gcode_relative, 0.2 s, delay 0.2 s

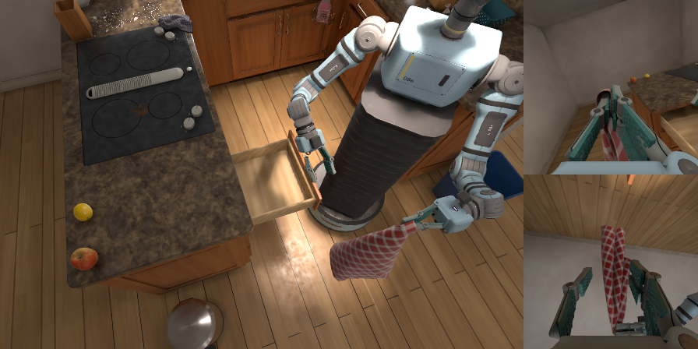R 441 -174 1090, 45 64 -62, -83 55 -3, 60. L 568 85 1249, 66 -75 -2, -73 -63 -28, 2. Camera 923 -159 1970, -39 -20 -90, -45 89 0

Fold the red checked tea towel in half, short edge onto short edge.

T1 G91 G1 X0.6 Y1.1 Z-0.6 A3.0 B4.2 C-5.5 S59.9
T2 G91 G1 X9.1 Y-7.9 Z7.2 A0.7 B-0.6 C2.7 S0.0
